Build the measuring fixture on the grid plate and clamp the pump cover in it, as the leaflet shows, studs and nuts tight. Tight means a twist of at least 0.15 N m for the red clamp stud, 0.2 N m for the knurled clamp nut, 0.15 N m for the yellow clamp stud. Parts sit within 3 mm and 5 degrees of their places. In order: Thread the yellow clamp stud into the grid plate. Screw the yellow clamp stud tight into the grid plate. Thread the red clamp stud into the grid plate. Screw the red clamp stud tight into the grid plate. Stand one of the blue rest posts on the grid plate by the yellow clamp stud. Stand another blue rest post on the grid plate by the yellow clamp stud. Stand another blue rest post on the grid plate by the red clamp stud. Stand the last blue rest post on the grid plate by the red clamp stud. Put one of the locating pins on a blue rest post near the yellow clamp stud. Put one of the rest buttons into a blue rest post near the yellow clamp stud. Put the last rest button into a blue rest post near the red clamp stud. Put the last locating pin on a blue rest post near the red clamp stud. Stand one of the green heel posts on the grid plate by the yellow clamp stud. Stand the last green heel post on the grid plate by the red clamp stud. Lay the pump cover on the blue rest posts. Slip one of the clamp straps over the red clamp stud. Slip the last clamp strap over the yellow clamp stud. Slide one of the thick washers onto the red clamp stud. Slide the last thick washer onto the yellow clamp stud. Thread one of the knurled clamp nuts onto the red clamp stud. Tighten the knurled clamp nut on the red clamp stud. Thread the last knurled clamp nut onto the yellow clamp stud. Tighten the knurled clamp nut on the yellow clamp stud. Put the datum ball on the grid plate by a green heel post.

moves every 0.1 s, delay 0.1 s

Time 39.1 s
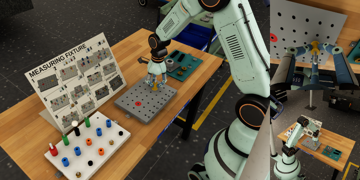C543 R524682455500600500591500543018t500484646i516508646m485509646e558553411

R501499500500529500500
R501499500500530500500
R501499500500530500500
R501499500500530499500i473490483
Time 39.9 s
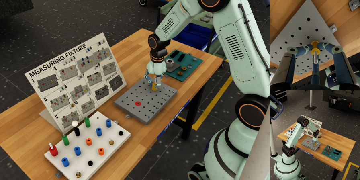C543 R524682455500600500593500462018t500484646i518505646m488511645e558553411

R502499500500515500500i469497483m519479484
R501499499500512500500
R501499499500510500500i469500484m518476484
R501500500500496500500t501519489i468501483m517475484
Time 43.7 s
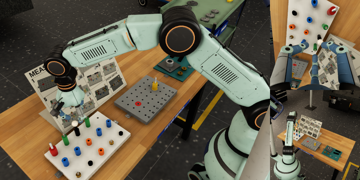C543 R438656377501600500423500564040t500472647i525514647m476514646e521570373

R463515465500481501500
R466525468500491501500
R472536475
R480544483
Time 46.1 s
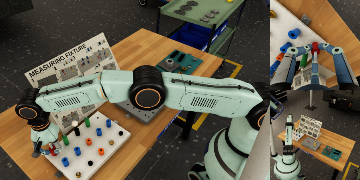C543 R419682361500600500413500549019t500484647i516509647m483510646e505605364

R500495500
R500489500
R501483501
R503473503
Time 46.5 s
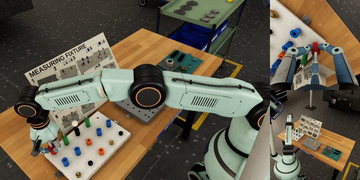C543 R420677361500600500413500549018t500485646i516509646m484510646e506602364

R508465506500499499500
R517462514500495499500
R526465522500489500500
R534473529500478500500
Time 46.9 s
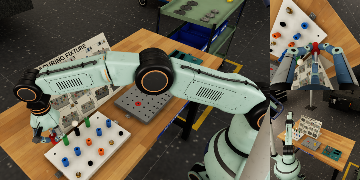C543 R425664365500600500410500544018t500485646i516509646m484510646e509591366

R537482532500467500500
R536489532500461499500
R535495529500459499500
R533499528500458499500
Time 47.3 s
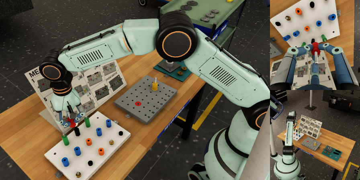C543 R442657380499600499401499487018t500485646i516509646m484510646e524566375

R532500527500457499500
R530501525501457499500
R529502524501457500500
R530502525500457500500
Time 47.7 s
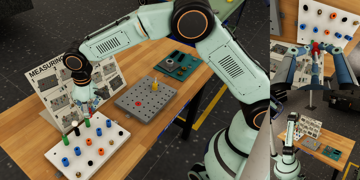C543 R456658391500600500428500430018t500485646i516509646m484510646e533557380

R530502524500457499500
R529502524500457499500
R529502524500457500500
R530503526500457500500
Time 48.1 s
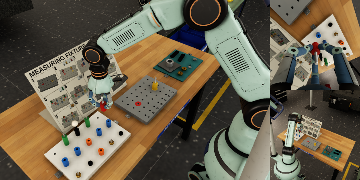C543 R469659402500600499485499401018t500485646i516509646m484510646e541551384

R531504527501457500500
R534505528501457500500
R537507530500457499500t500515493m520489488
R538511532500462499500
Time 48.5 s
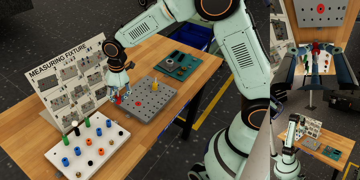C543 R484661414500600499547499412018t500485646i516509646m484510646e549547388

R538515533501468500500
R536522530501481500500
R531528525
R520530516
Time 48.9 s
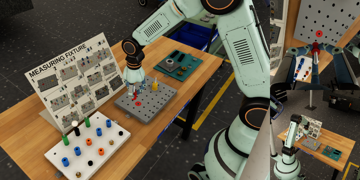C543 R498669425500600500571500430018t500485646i516509646m484510646e553546392

R509526508
R503517503
R501508501
R500503499
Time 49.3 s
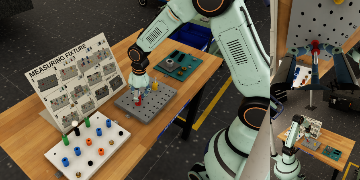C543 R502679429500600500571500430018t500485646i516509646m484510646e550550397

hold
hold
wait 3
R499501500
R499503500
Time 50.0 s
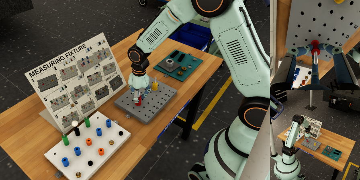C543 R502679428500600500571500430018t500485646i516509646m484510646e549550397

R500505500
R500505500
R500503500
R500500500
hold
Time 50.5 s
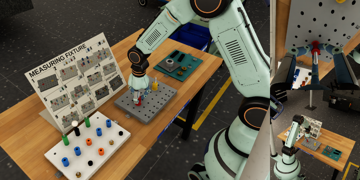C543 R502680429500600500571500430018t500485647i516508646m484509646e549551398

hold
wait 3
R501500499500514500500
R501500499500530500500
R501501499500544500500i480491488
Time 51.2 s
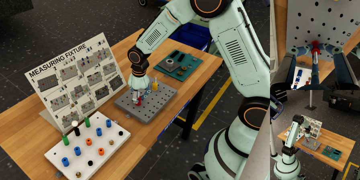C543 R502680428500600500560500420018t500485647i516508646m484510646e549551398

R501501499500553500500
R501501498500557500500
R500501498499558500500
R500501498499558500500
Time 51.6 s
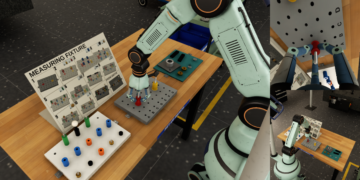C543 R502680429500600500475500403018t500485647i516508646m484509646e549551398

R500501499500557500500
R499501499500558500500
R499501499500558500500
R499501499500559500500
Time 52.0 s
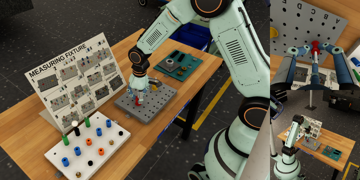C543 R503681428500600500410500456018t500485647i516508646m484509646e549551398

R498501499500557500500
R498501500500558500500
R498501500500559500500
R498501500500558501500i479492488m518489489
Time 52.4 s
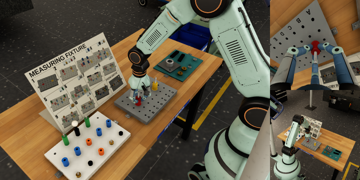C543 R503681428501600500404501529018t500485647i516508646m484509646e549551398

R499501501500559501500
R499501501500559500500
R499501501500558500500
R499501502500558500500
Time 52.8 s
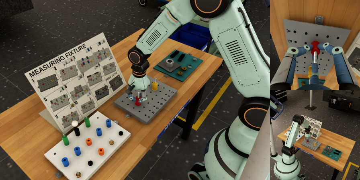C543 R502681427501600500461501592018t500485647i516508646m484509646e549551398

R500500502501559500500
R500500502501559500500
R500501502500558500500
R501500502500559500500
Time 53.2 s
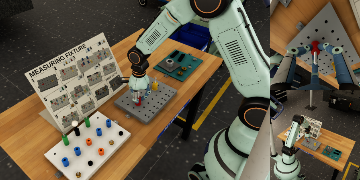C543 R502681428500600500545500589018t500485647i516508646m484509646e549551398

R501499501501558500500
R501498501501558500500
R501497501500559500500
R502497500500557500500
